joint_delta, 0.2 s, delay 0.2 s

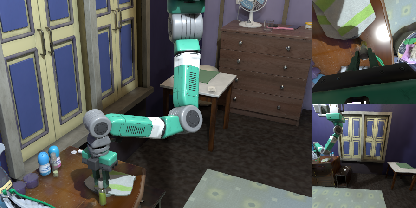R joints -35 30 64 96 -28 -108 -35, 462 -96 751, 0 0 -100, 0 100 0, 24. Torso joints 206. Base. Camera 1228 491 1470, -81 -41 -41, -45 89 0

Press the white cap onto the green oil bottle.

R498495503491506512505476
